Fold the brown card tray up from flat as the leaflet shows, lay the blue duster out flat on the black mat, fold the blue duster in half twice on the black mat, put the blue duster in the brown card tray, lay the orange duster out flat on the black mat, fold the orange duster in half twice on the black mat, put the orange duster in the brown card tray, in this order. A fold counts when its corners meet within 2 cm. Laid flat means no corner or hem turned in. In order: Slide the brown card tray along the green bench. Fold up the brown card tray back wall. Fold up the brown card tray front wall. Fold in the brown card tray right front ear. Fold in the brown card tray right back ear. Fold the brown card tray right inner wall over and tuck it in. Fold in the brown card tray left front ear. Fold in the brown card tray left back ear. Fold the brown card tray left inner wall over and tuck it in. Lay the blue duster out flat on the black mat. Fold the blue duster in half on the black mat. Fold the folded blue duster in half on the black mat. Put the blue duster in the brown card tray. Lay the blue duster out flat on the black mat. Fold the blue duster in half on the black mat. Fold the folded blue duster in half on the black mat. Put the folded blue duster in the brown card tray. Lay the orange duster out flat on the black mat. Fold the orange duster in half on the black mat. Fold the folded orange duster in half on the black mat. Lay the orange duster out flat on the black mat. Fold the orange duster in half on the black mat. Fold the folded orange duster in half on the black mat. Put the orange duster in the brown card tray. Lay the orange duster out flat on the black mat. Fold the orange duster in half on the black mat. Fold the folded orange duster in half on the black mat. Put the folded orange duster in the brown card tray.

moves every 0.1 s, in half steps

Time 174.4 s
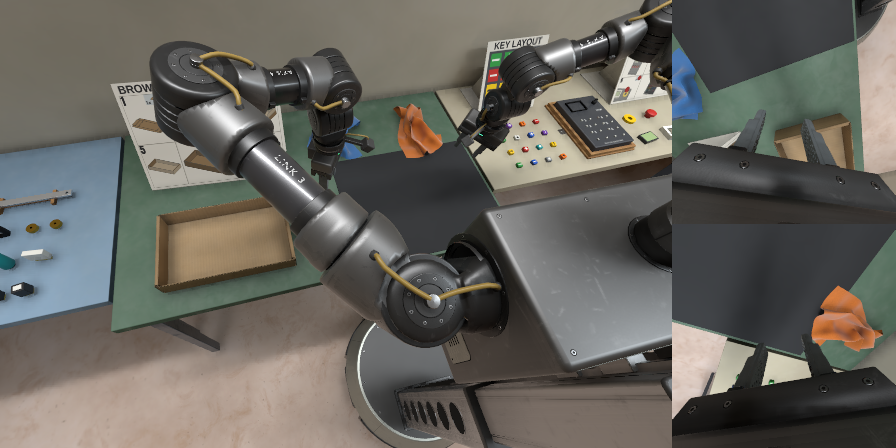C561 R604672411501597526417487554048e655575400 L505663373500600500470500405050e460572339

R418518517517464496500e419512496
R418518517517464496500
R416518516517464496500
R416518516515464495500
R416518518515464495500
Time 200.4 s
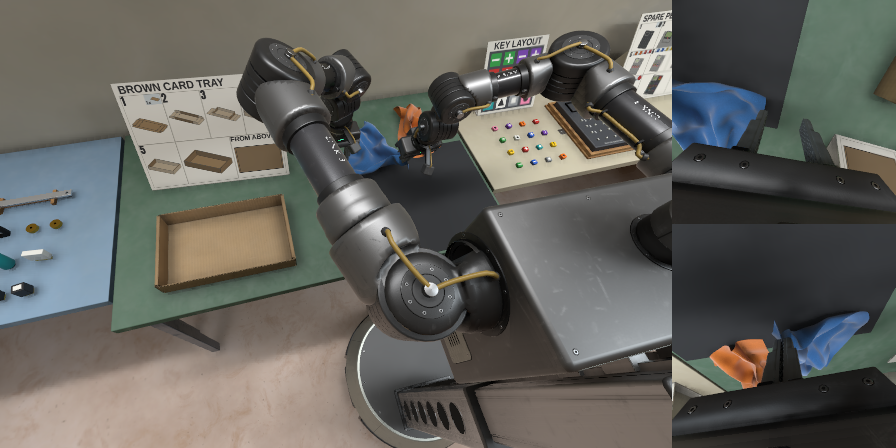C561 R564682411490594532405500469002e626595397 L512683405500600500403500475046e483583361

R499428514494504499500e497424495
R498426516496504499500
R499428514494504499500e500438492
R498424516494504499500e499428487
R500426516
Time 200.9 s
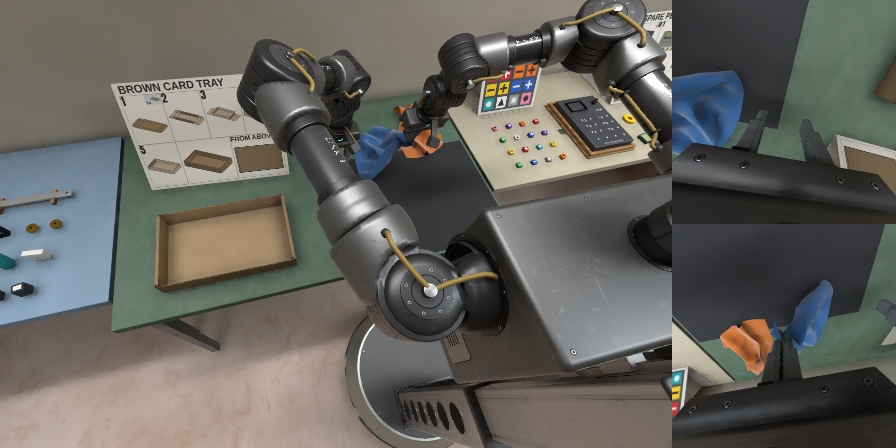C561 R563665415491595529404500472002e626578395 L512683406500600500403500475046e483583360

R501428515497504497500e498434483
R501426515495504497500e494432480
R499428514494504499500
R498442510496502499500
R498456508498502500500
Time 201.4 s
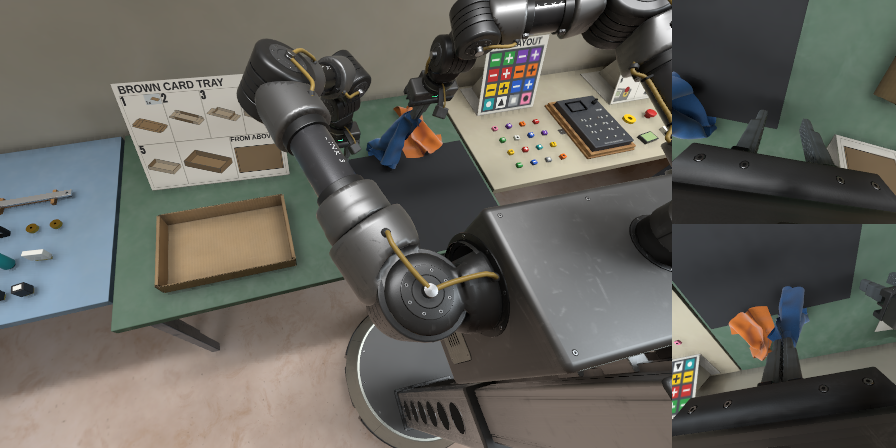C561 R563647418493597525403500475002e625564391 L512683405500600500403500475046e483583361

R499478504
R500490502
hold
hold
hold
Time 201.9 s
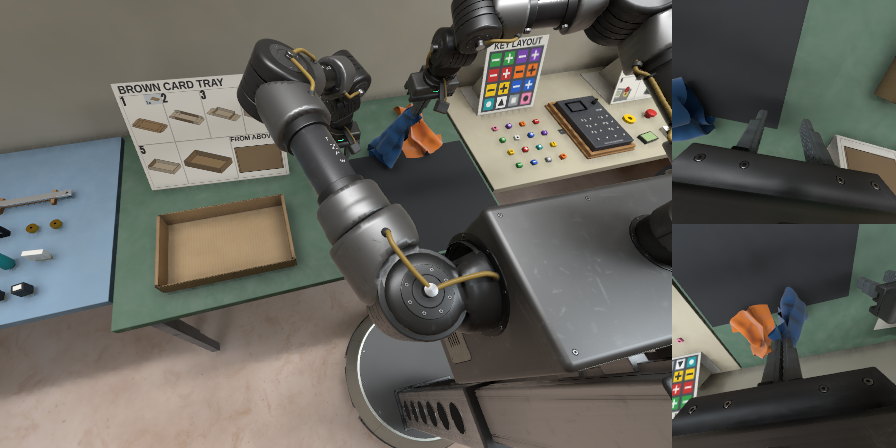C561 R563645419494597525403500475002e625562391 L512683405500600500403500475046e483583360

hold
hold
hold
hold
hold
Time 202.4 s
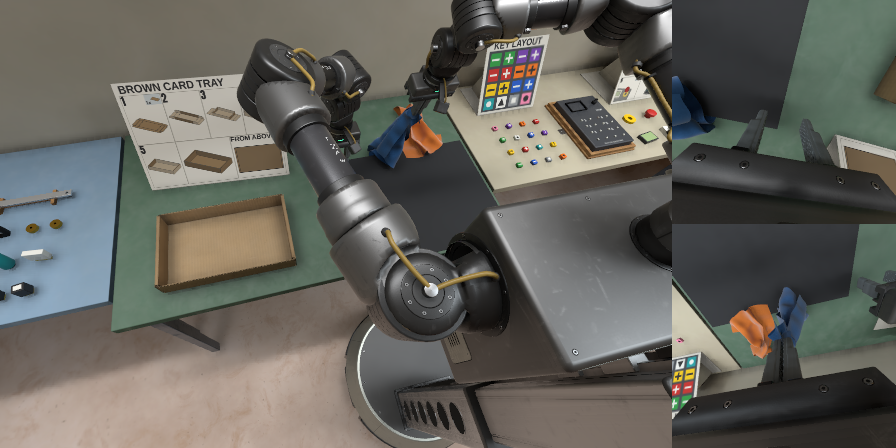C561 R563645419494597525403500475002e625562391 L512683405500600500403500475046e483583360

hold
hold
hold
hold
hold
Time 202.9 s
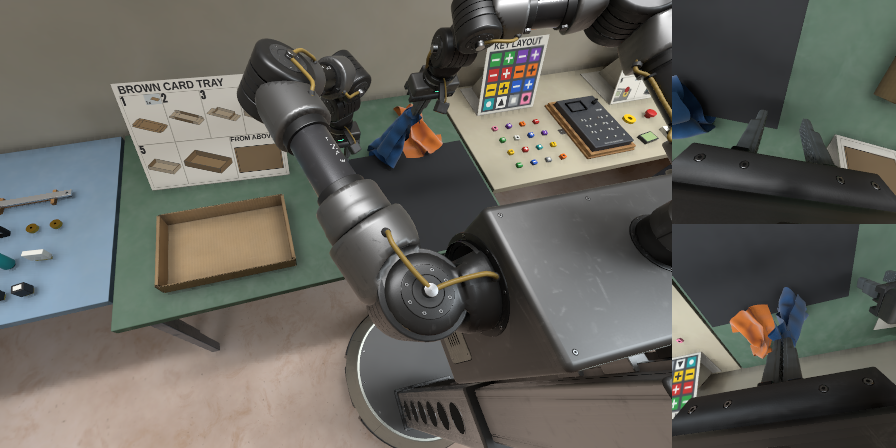C561 R563645419494597525403500475002e625562391 L512683405500600500403500475046e483583360

hold
hold
hold
R500494500 L505494497497496497500
R502488500 L507490495493490492500
R502480500e500480490 L510482492490484488500
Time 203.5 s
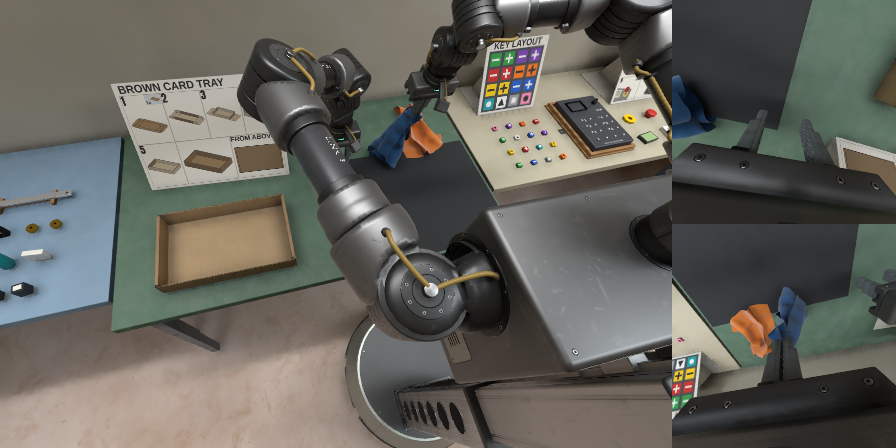C561 R563644419494597525403500475002e625561390 L513682405502600498404502473046e483583360

R502478500498500500500 L513478489487480483504
R502474498 L513474487485480482500
R502474500 L513474489485478482500
R504474501 L515474489485478482500
R504474501 L517476487486478480500
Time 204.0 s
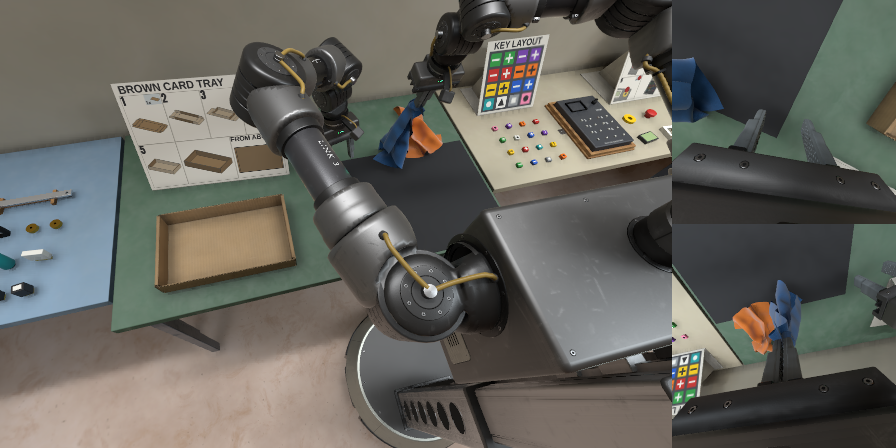C561 R564639419494597524403500475002e626557388 L515677403516598489410510457050e480583358

R504474499e503474488 L517476487486478480500
R504472499 L515476487486476480500
R504472499 L517476489484478482503
R507474497498500500500 L517476489484478482500
R507474497 L518478492485478482500
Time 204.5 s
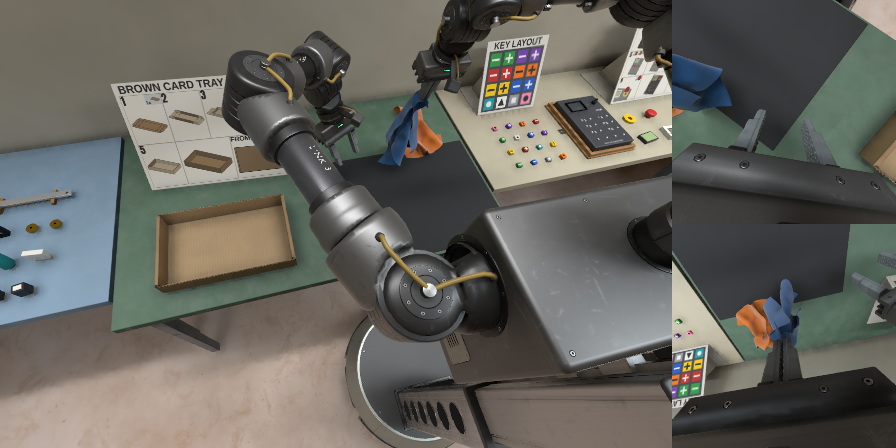C561 R565632419494597524403500475002e627552386 L520670399536591481424517437050e476585356

R509474498 L518480492486478480500
R507474495e505474489 L521482490486478480497
R509476496 L523484491486478480500
R511478494498502500500 L524482493486478480500
R511478494 L522484493484478482500
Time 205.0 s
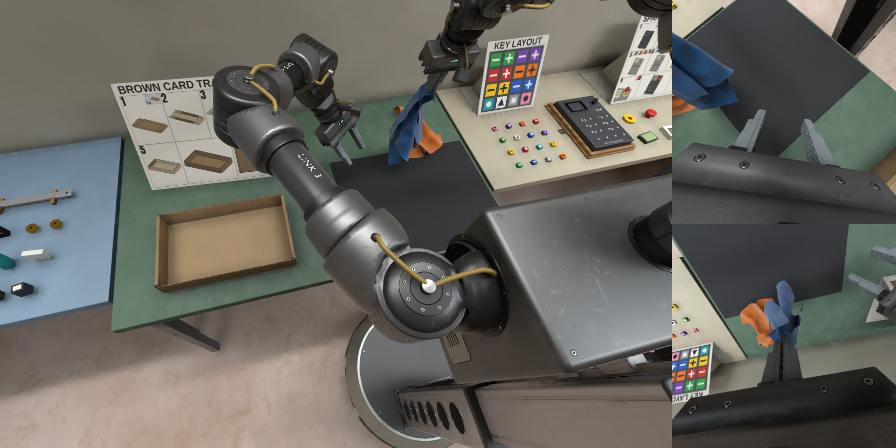C561 R567626418494597523403500475002e629547384 L525666398554582480441520422050e471589353

R512478492498500500500 L524486495484478482500
R514480491 L524488495485478482500
R515480489e515476489 L524488495486478480505
R515480487498500500500 L526488495486478480500
R517480487 L526488495486476480500
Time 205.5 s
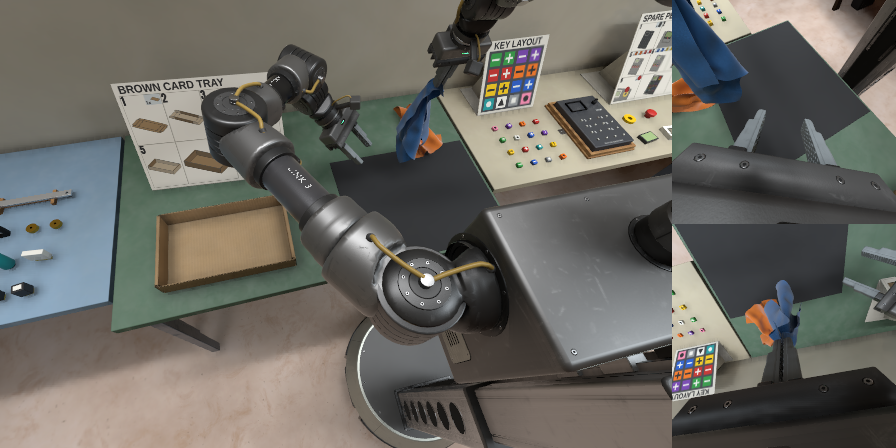C561 R570621415495597522403500475002e632542382 L531663396570569482460516410053e466597349

R515482487 L526488495486478480500
R515484489498500500500 L525490497485478482500
R517484487 L525492497485478482500
R519482488e517478487 L525490497486476480500
R517482487 L527490498486476480500e478540469
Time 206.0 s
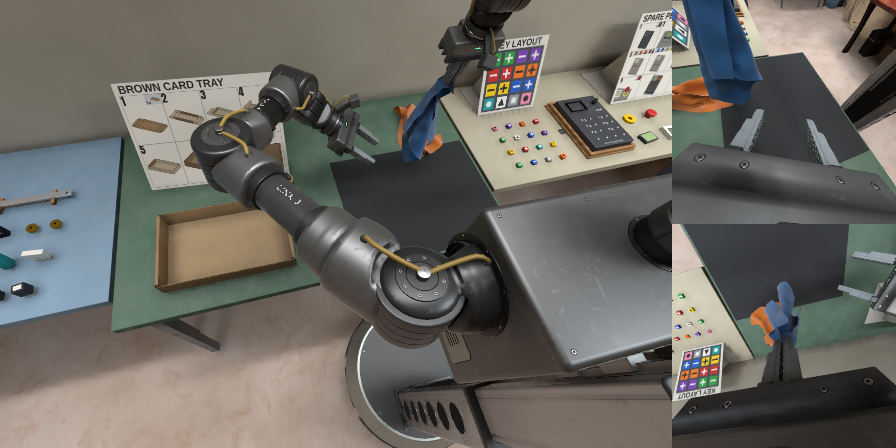C561 R574617412495598521403500475002e637538381 L537660396582556489480509402055e461607342

R517484487498500500500 L525488497486478480500
R515484487 L525490497486480480500
R514488491 L518492500489482485500
R512490492 L515494499492486488500
L508496500495492493500
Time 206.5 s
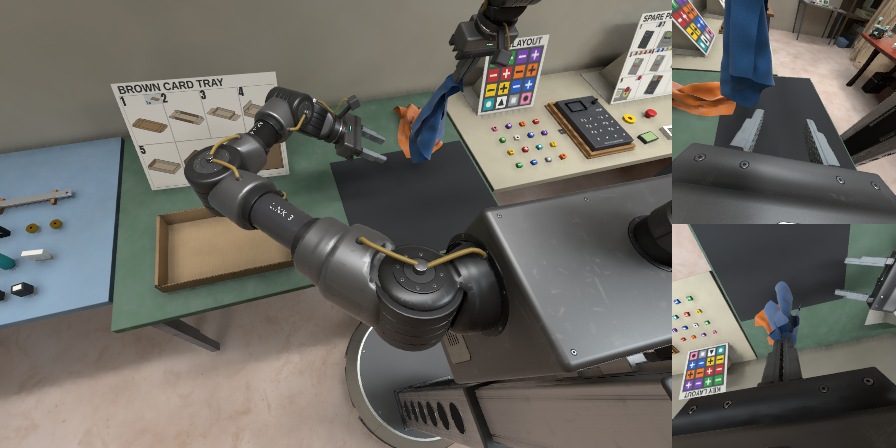C561 R577613410495598520403500475002e641535379 L542658396590544497496501400055e457615336

hold
hold
hold
hold
hold
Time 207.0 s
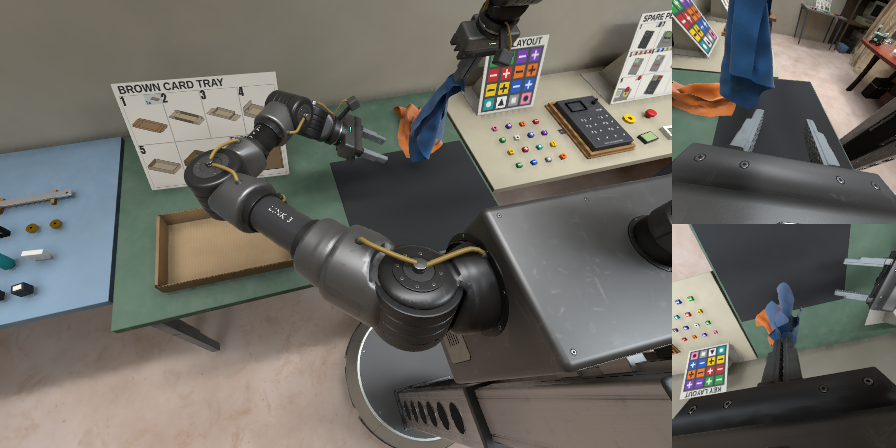C561 R578613410495598520403500475002e641535379 L543658395591542498499499400055e457616335

hold
hold
L504498501500492500503
L508498502500484500495
L512498501500474500500
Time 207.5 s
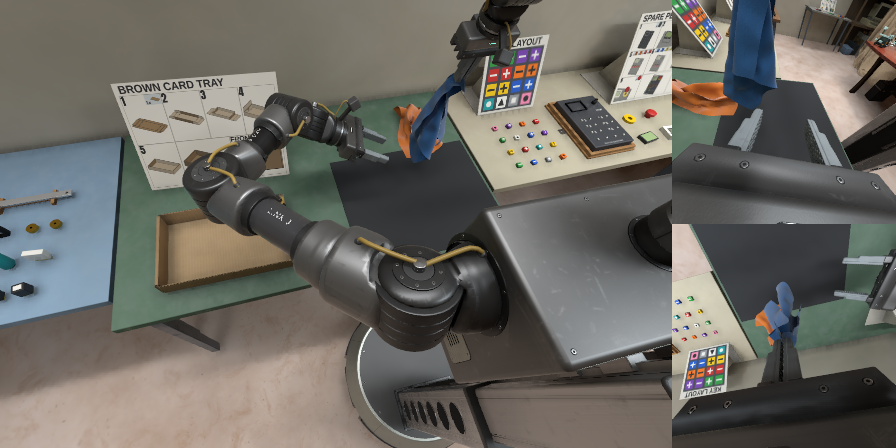C561 R578613410495598520403500475002e641535379 L544658396591542503503499400057e456618333

L516494502502466498490
L518492502502462498500
L518492504500462498500
L518494504500462498500
L519496506500462498495
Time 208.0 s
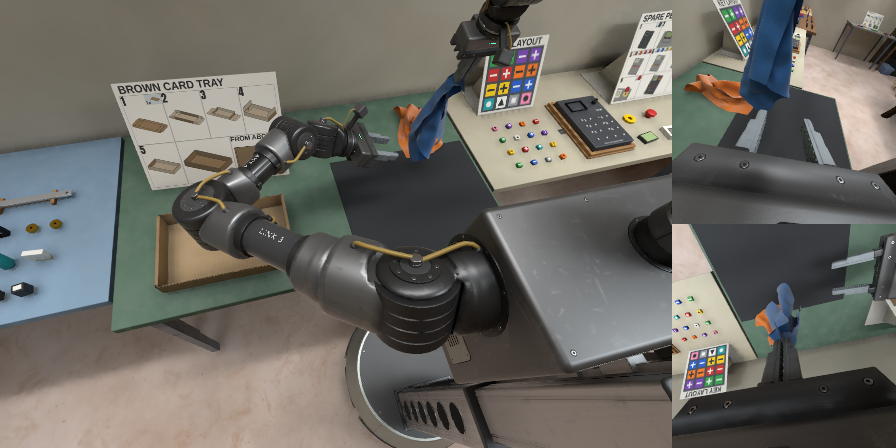C561 R578613410495598520403500475002e641535379 L548657396586541530533500406047e452625323

L519494506502460498500
L519492508502460498497
L518492510502462498500
L518494512500462498497
L519496515500462498500
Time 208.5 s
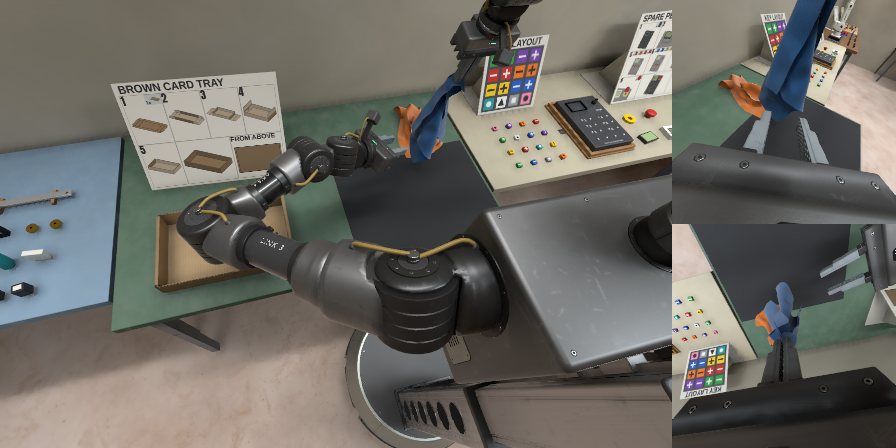C561 R578613410495598520403500475002e641535379 L552655398574540555559501420036e453631320

L519494516502462498500
L518494518502462498500
L520494519502462498495e537532529
L520494519500462498500
L518494518500462498500
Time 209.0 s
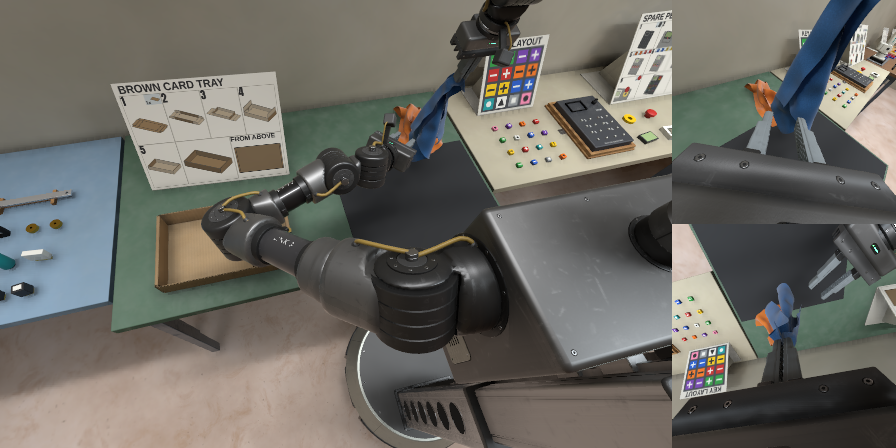C561 R578613410495598520403500475002e641535379 L557654403550538578584500446031e461639326

L515496514500468498500
L510498508502476500500
L505498505500486500500
L502498502500494500503
L500498500
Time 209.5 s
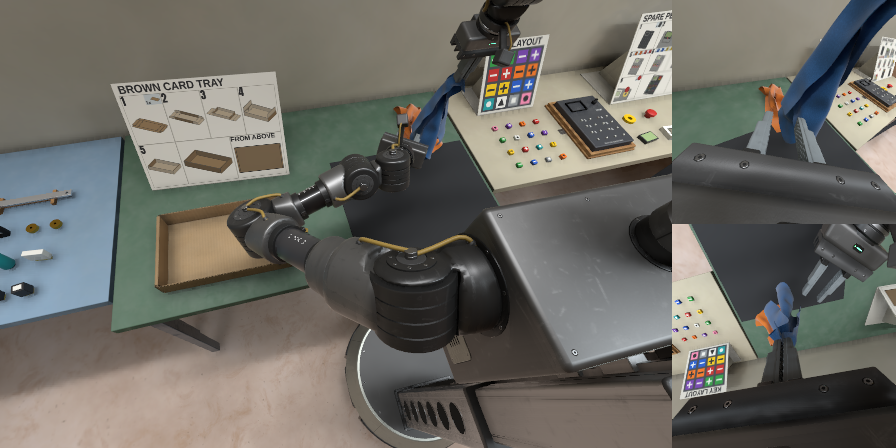C561 R578613410495598520403500475002e641535379 L559653405536538585592499461031e469646330

hold
L500500500500500500495
hold
L500500500
hold
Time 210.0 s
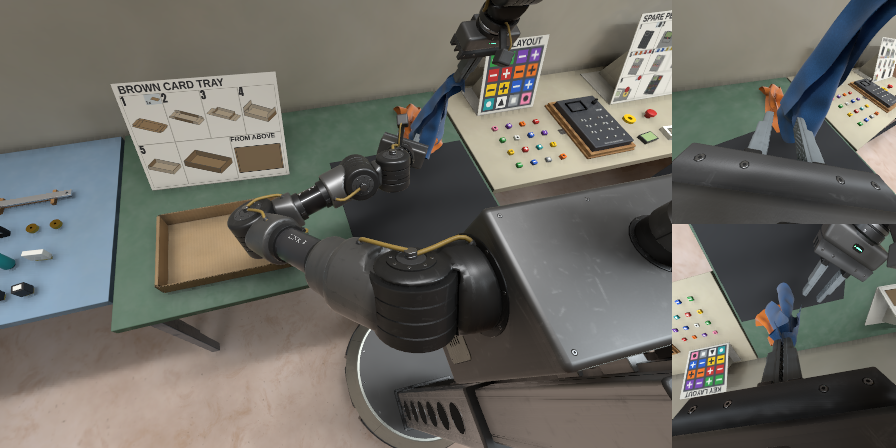C561 R578613410495598520403500475002e641535379 L559653405536538585592499462030e469646330

hold
L505504513
L512508529
L519510543
L520510548
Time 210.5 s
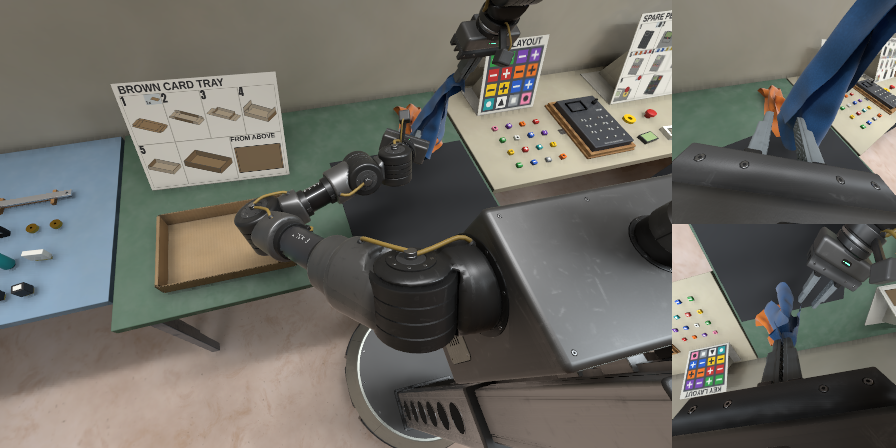C561 R578613410495598520403500475002e641535379 L562655411536538585592499462030e472647332

L509510541
L499508533
L492506525
L494506519500500500485
L500504510
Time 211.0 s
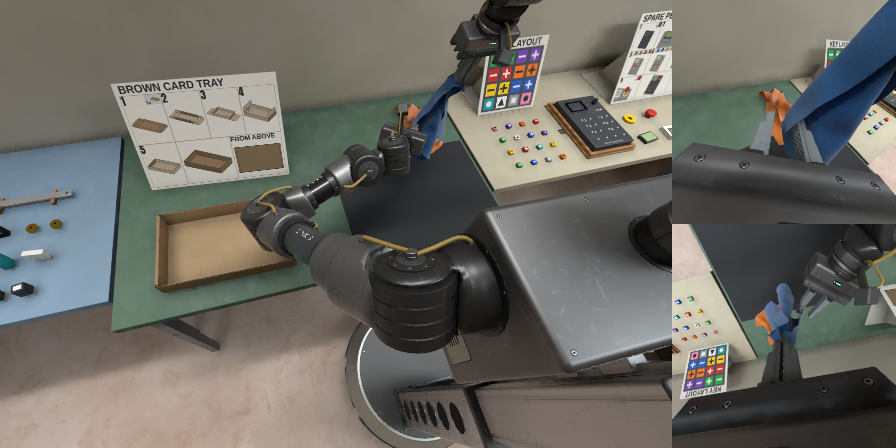C561 R578613410495598520403500475002e641535379 L562657419536538585592499462020e475648335

L506500501500500500473
L507500497
L507500497
hold
hold
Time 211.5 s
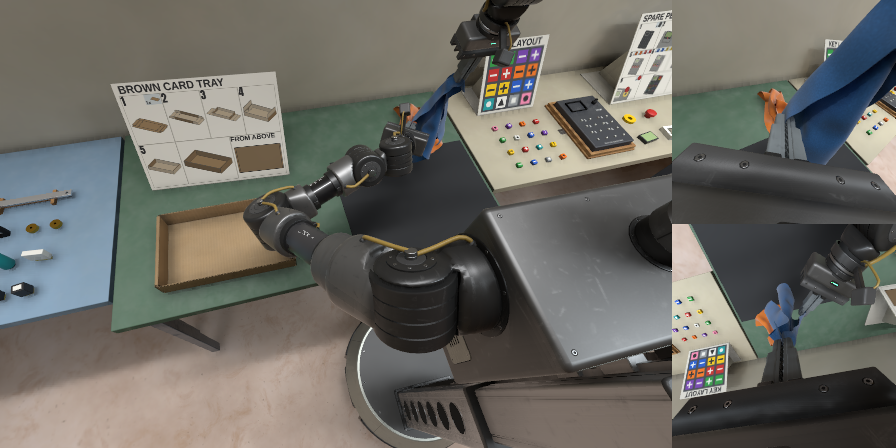C561 R578613410495598520403500475002e641535379 L563657419536538585592499462002e476648335

hold
hold
hold
hold
hold
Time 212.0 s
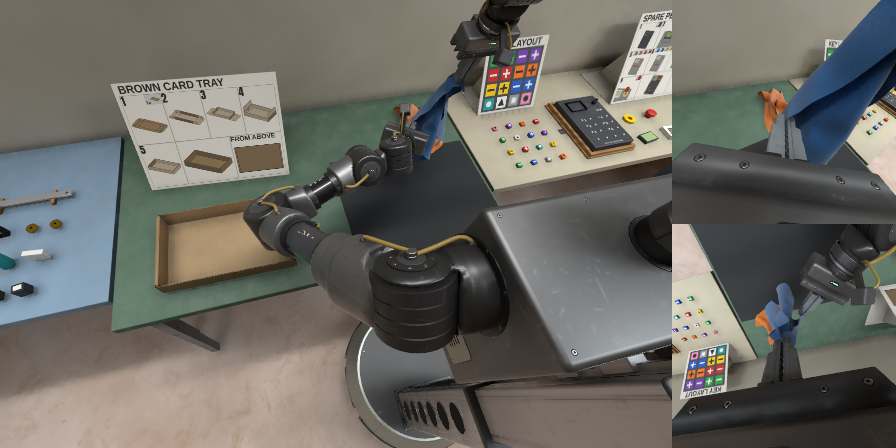C561 R578613410495598520403500475002e641535379 L563657419536538585592499462002e476648335

hold
R500502502 L494494499497506505500
R499504506 L486490497493510511500
R499506512498500500500 L476482497488514518500
R499508514 L471480493483516523500
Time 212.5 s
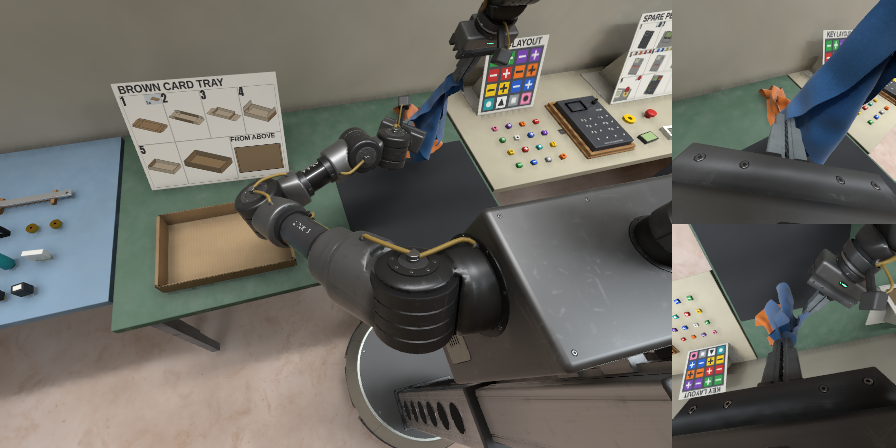C561 R578614411495598520403500475002e640536380 L561655418538543582590504456002e473641338

R498508516 L464478494480518526500
R498510516498500500500 L461478493479520528500
R498508516 L461476493479520530500
R498508516 L463476492479520528500
R498508516498500500500 L465476492479520528500
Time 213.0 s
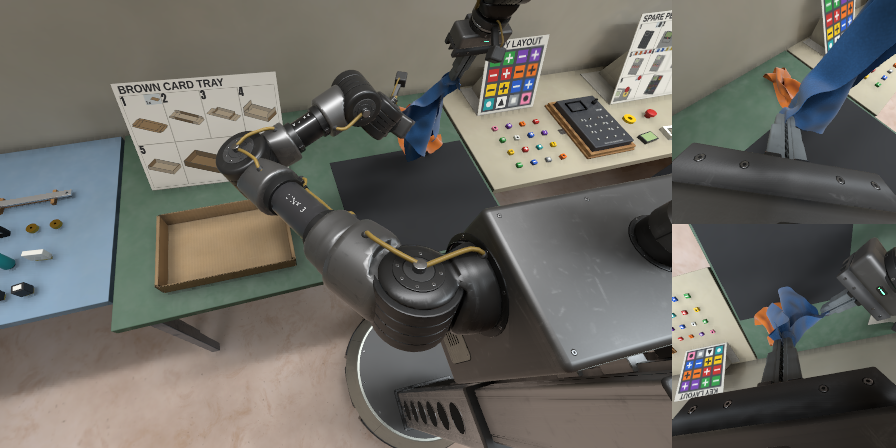C561 R577616415495598518403500475002e639538381 L552649416538563567579515441002e469618347

R500510516 L467474493479520528500e503414525
R498510516 L468470495481518529500e505406524
R498510516 L470470495482518527500e506402520
R498508516498502500500e488504499 L472470496482520527500e513402517
R501508515 L473470494480520526500e519404515
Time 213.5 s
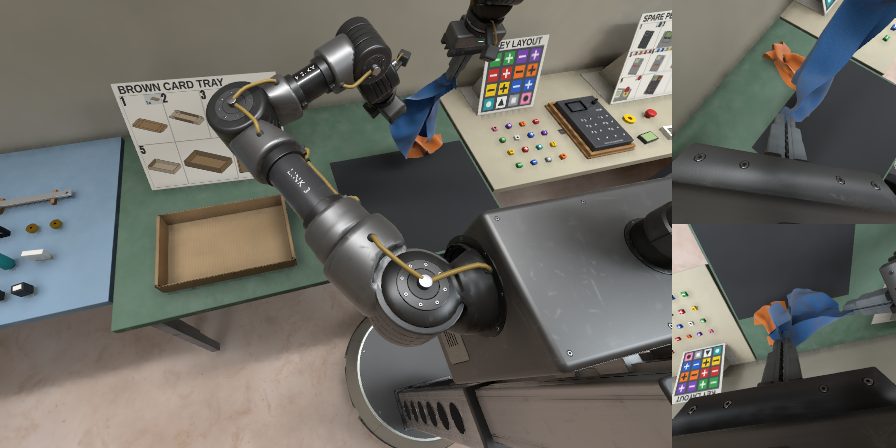C561 R577619419496598517403500475002e637541382 L544643415531581550564521426002e470596352

R498506516498500500500 L474464496480520526500e528402514
R499512514 L477470495482518527500e534410514
R498508516498500500500 L478464497481520529500e540410513
R498508516 L480464498481520529500e546410512
R498510516 L478464497482520527500e553414510
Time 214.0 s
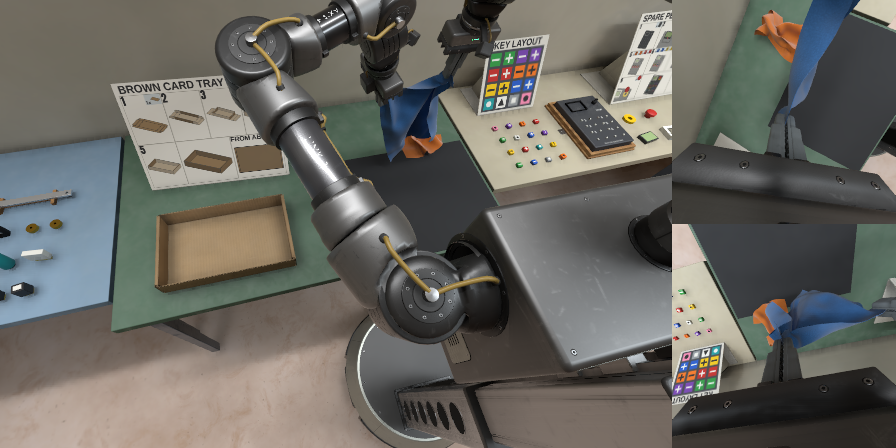C561 R577621423496599515403500475002e634542383 L537633414516594530544521412002e478573355

R498508516498500500500 L478462497482518527500e558416507
R498508516 L478462497482518527500e564420506
R498508516 L482462498482518527500e570424505
R499508512 L484470498485516521500
R500506508 L488476499488512516500e549456501
